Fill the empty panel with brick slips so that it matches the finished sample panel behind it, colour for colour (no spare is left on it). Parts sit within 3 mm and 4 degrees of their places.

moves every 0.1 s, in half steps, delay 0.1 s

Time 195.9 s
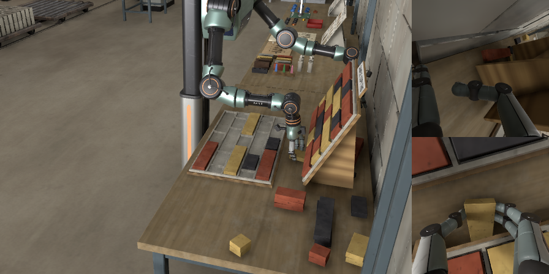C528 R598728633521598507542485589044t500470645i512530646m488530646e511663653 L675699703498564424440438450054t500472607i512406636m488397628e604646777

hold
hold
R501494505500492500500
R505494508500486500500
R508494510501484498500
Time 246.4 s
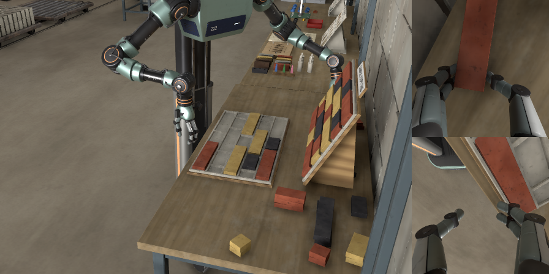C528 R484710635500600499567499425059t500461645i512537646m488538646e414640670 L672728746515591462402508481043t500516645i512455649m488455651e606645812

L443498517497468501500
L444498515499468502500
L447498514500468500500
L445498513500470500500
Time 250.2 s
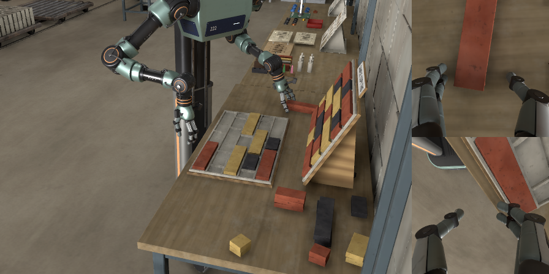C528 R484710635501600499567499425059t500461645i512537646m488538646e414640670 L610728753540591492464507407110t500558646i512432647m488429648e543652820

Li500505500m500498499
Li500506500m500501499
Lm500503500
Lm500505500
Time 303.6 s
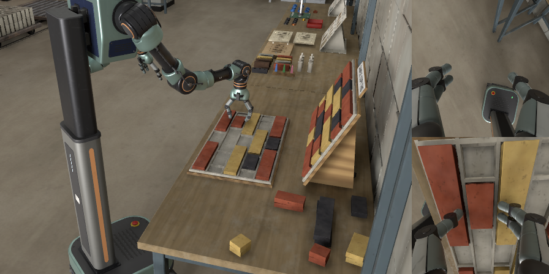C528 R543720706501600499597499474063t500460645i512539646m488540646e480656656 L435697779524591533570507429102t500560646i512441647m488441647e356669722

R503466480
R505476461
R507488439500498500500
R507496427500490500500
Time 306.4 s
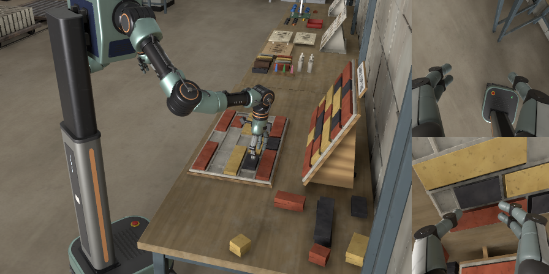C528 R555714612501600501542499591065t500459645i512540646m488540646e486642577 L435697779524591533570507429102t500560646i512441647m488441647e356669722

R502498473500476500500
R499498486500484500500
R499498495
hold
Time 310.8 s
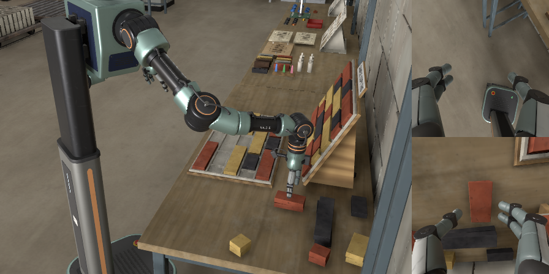C528 R577714552500600501532499595065t500459645i512540646m488540646e501638542 L445697741525591533568507427102t500560646i512441647m488441647e366669685

R497518501500504500500
R498526503501506498500
R499530502501506498500
R497530501500504500500
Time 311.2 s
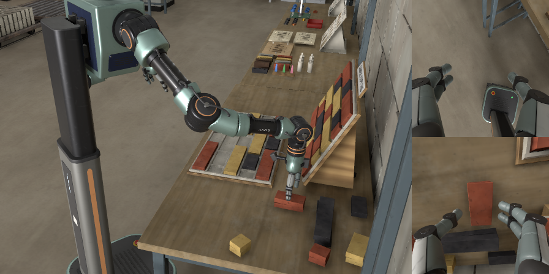C528 R577717553500600501534499594065t500459645i512540646m488540646e501640544 L445697741525591533568507427102t500560646i512441647m488441647e366669685

R496528502
R497520501498500499500
R497512501
R498504499
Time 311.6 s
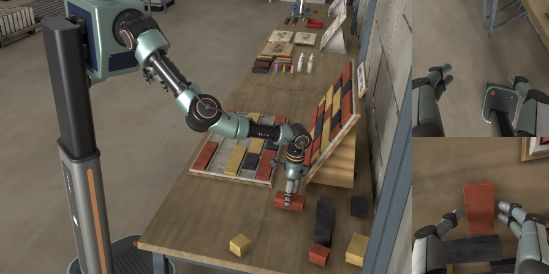C528 R577724553500600501536499593065t500459645i512540646m488540646e502642548 L445697741525591533568507427102t500560646i512441647m488441647e366669685

hold
hold
hold
Rt500509500i500492500m500492500
Rt500512500i500488500m500488500
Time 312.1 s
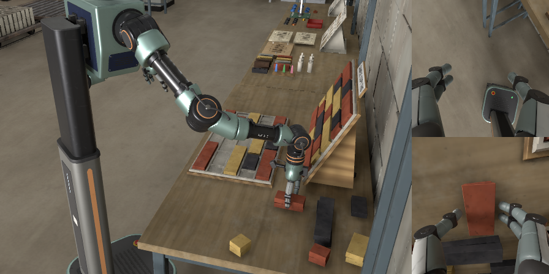C528 R578725553501600501536499593065t500459645i512540646m488540646e502642549 L445697741525591533568507427102t500560646i512441647m488441647e366669685

Rt500512500i500488500m500488500
Rt500503500i500498500m500498500
Rt500511497i500492498m500492498
Rt500522493i500484496m500484496
Rt500529490i500478494m500478494
Rt500527490
Rt500529490i500477494m500477494
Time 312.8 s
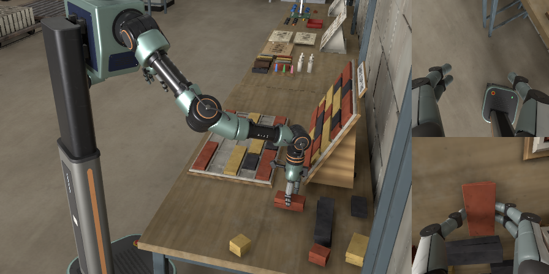C528 R577725553501600501536499593044t500470645i512531646m488531646e502642549 L445697741525591533568507427102t500560646i512441647m488441647e366669685

hold
Rt500528490
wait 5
R498496499
hold
hold
hold
R497484501
R495470501
R492456505
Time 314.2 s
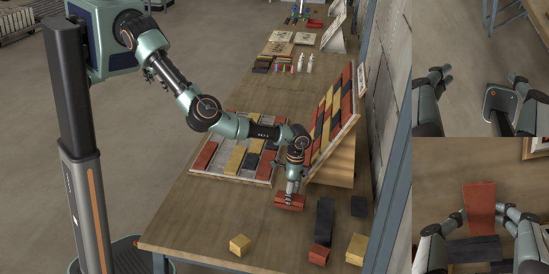C528 R578723553501600501536499593044t500470645i512531646m488531646e502642548 L445697741525591533568507427102t500560646i512441647m488441647e366669685

R484450514500502500500
R464458532500506500500
R444476550500512500500
R440490564502520501500
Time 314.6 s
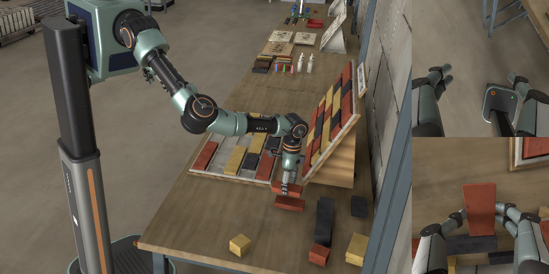C528 R573715557501600501538499592044t500470645i512531646m488531646e499639541 L445697741525591533568507427102t500560646i512441647m488441647e366669685

R450496570502526501500
R462496578502530501500
R470496580500532500500
R475496583500532500500
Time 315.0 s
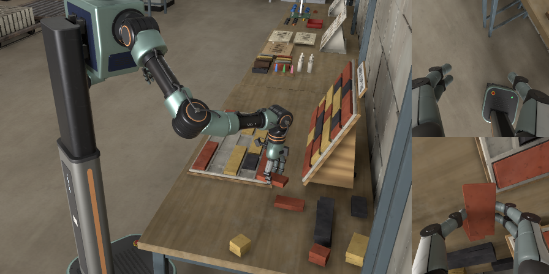C528 R563715572501600501555499583044t500470645i512531646m488531646e493642539 L445697741525591533568507427102t500560646i512441647m488441647e366669685

R478498585500532500500
R482496587500534500500
R482494587500536500500
R484494584500536500500
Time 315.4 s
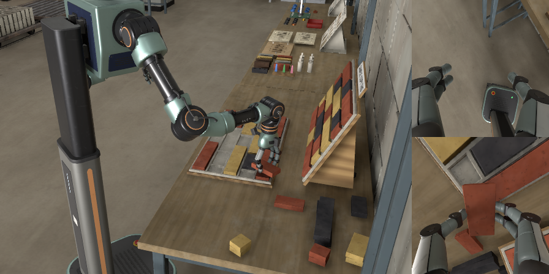C528 R560715588501600500572499570044t500470645i512531646m488531646e491651549 L445697741525591533568508427102t500560646i512441647m488441647e366669685

R483496586500536500500
R482494583500536500500
R480494586501536498500
R481496585501536498500
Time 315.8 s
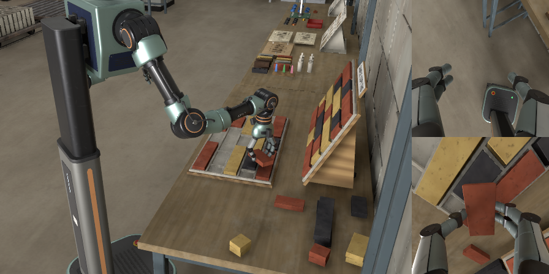C528 R556714608501600500589499546044t500470645i512531646m488531646e490659564 L445697741525591533568507427102t500560646i512441647m488441647e366669685

R479498584500536500500
R479498584500536500500
R479498584500536500500
R482498583500534500500
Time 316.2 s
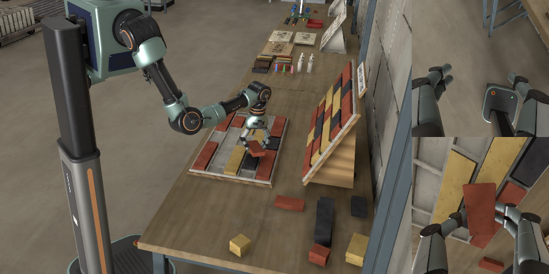C528 R552715626501600500598499521044t500470645i512531646m488531646e487664581 L445697741525591533568507427102t500560646i512441647m488441647e366669685

R484496584501534498500
R482496583501532498500
R480498582500532500500
R482496583500530500500
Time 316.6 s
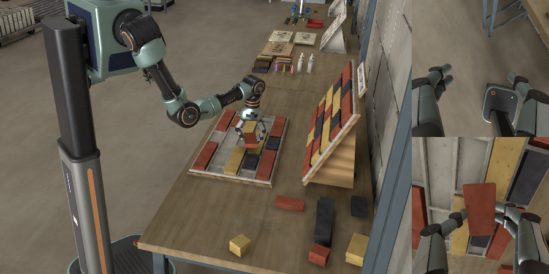C528 R549715644501600500600499496044t500470645i512531646m488531646e484664597 L445697741525591533568507427102t500560646i512441647m488441647e366669685

R485496578500528500500
R485508566501526498500
R488522547501520498500
R491528523
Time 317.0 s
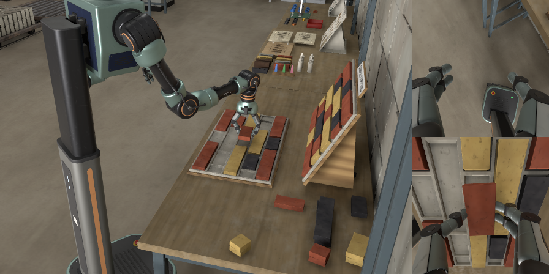C528 R546716659501600499597499477044t500470645i512531646m488531646e483661611 L445697741525591533568507427102t500560646i512441647m488441647e366669685

R496526507502504501500
R497516498
hold
hold
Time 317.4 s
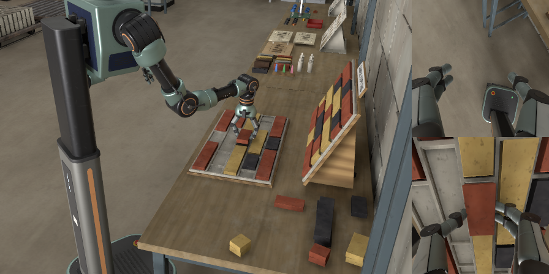C528 R546721661501600500596499474044t500470645i512531646m488531646e482661613 L445697741525591533568507427102t500560646i512441647m488441647e366669685

hold
hold
hold
R500498496
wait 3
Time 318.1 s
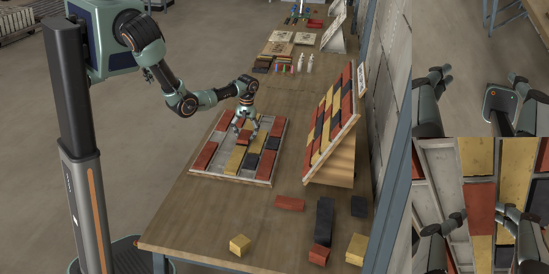C528 R546721660501600500596499474044t500470645i512531646m488531646e482661612 L445697741525591533568507427102t500560646i512441647m488441647e366669685

R498498499
R499500497
R499502497
R499502497
hold
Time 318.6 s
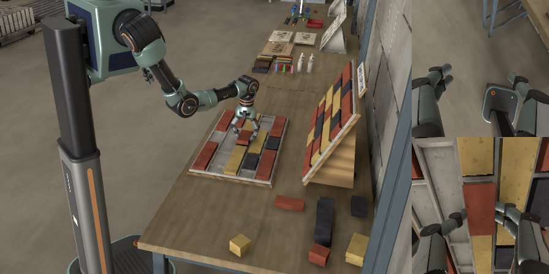C528 R546722660501600500597499474044t500470645i512531646m488531646e482661612 L445697741525591533568507427102t500560646i512441647m488441647e366669685

R498498499
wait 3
R496498500
hold
hold
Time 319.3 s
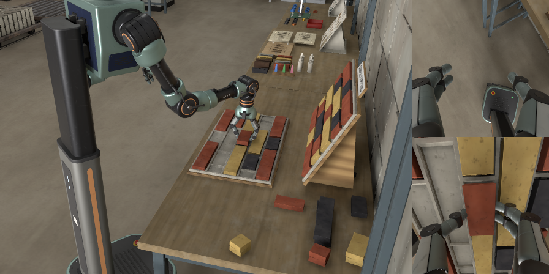C528 R546722660501600500597499474044t500470645i512531646m488531646e482661612 L445697741525591533568507427102t500560646i512441647m488441647e366669685

R498496499
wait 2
Rt500515496i500488497m500488497
Rt500501500i500499500m500499500
Rt500499500i500501500m500501500
Rt500498500i500503500m500503500
Rt500497500i500504500m500504500
Rt500492500i500508500m500508500
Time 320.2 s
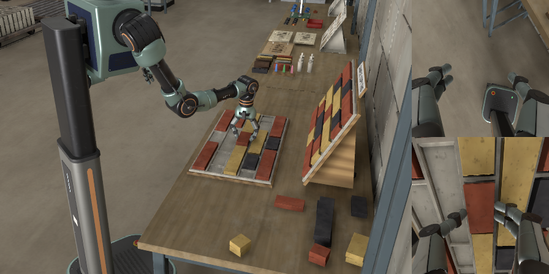C528 R546722661501600500596499474049t500467645i512533646m488533646e482661612 L445697741525591533568507427102t500560646i512441647m488441647e366669685

Ri500506500m500506500
hold
Ri500503500m500503500
Rm500504500
hold
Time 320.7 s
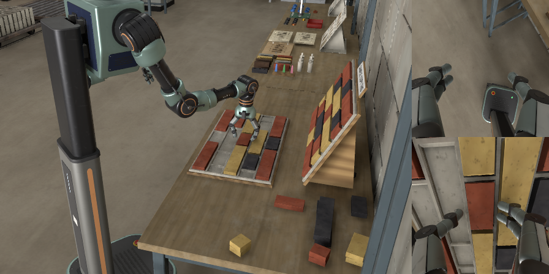C528 R546722661501600500596499474062t500460645i512539646m488538646e482661612 L445697741525591533568507427102t500560646i512441647m488441647e366669685

hold
R499490497t500498500i500501500m500505500
R499478495
R501474479m500501500
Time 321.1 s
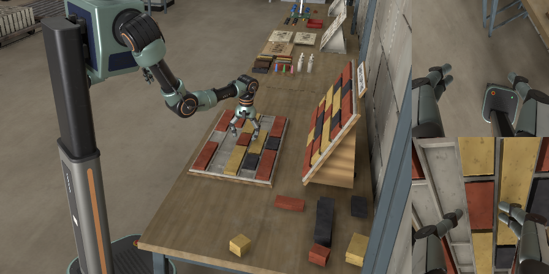C528 R546721660501600500596499474065t500459645i512540646m488542646e482661612 L445697741525591533568507427102t500560646i512441647m488441647e366669685

R504478463m500499500
R509486440500494500500m500498500
R514492424500486500500
R513498417500480500500
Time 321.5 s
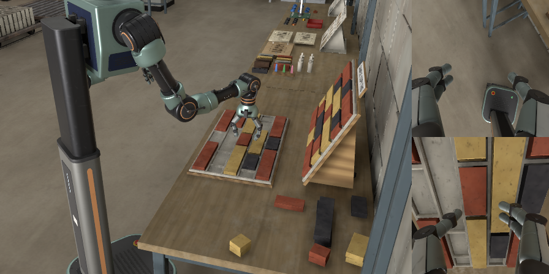C528 R547717651501600500597499477066t500458645i512540646m488542646e482663607 L445697741525591533568507427102t500560646i512441647m488441647e366669685

R513500417500474500500
R512498418500470500500
R511496420500468500500
R512496418500468500500
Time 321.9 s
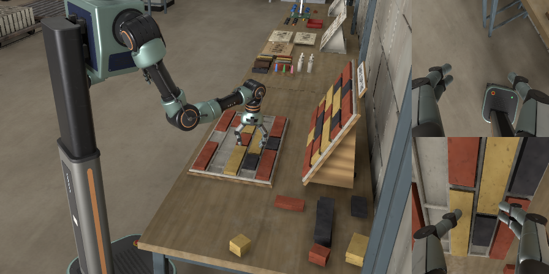C528 R550717634501600500600499496066t500458645i512540646m488541646e484665592 L445697741525591533568507427102t500560646i512441647m488441647e366669685

R513498417500466500500
R513500417500464500500
R512502418500464500500
R514498420500464500500
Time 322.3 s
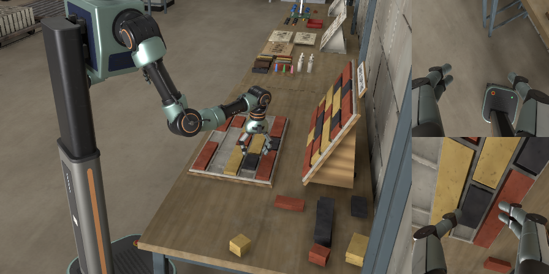C528 R553717617501600500598499521066t500458645i512540646m488541646e486663576 L445697741525591533568507427102t500560646i512441647m488441647e366669685

R512496418500462500500
R512496418500462500500
R512498418500462500500
R514500420500464500500
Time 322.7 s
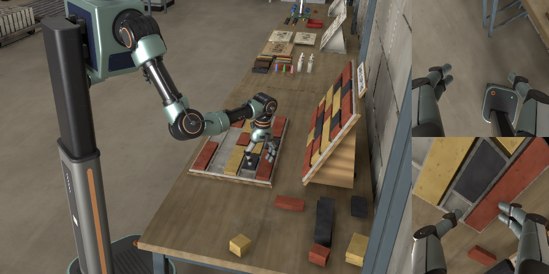C528 R556717600501600501589499546066t500458645i512540646m488541646e489658560 L445697741525591533568507427102t500560646i512441647m488441647e366669685

R514500420500464500500
R513498421500464500500
R514496420498462499500
R515496422498464499500
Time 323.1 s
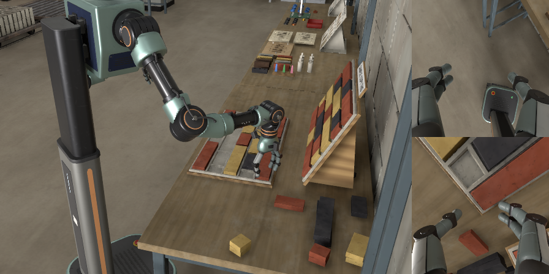C528 R559717585501600501575499566066t500458645i512540646m488541646e491650547 L445697741525591533568507427102t500560646i512441647m488441647e366669685

R517496419500466500500
R524498423500468500500
R531500425500466500500
R542498434500468500500
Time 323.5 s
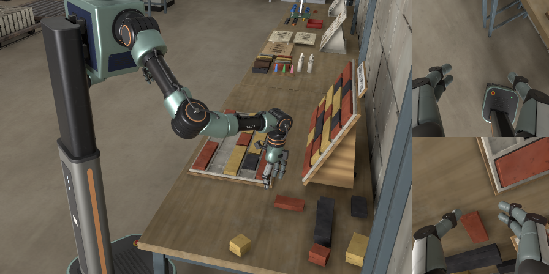C528 R564717566501600501554499584066t500458645i512540646m488541646e493642538 L445697741525591533568507427102t500560646i512441647m488441647e366669685

R550496441500470500500
R547498454498474499500
R538500465498480499500
R525504475499488497500
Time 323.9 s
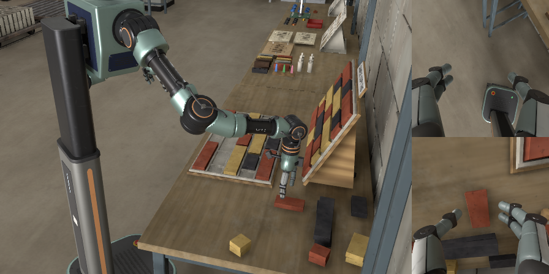C528 R575718555500600501536499593066t500458645i512540646m488541646e499640541 L446697741525591533568507427102t500560646i512441647m488441647e366669685

R513508487
R503508495
hold
hold
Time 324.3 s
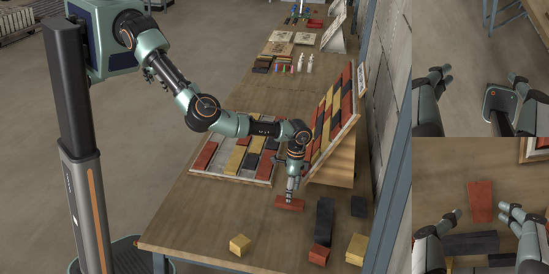C528 R577719552501600501533498595066t500458645i512540646m488541646e502640545 L445697741525591533568507427102t500560646i512441647m488441647e366669685

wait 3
R497496501
hold
hold
R496496502
hold
hold
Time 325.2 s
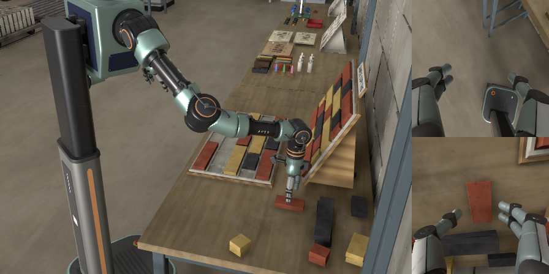C528 R577719552501600501533499594066t500458645i512540646m488541646e501640545 L445697741525591533568507427102t500560646i512441647m488441647e366669685

R497506501500498500500
R497516501500496500500
R497524501500496500500
R497526501500496500500
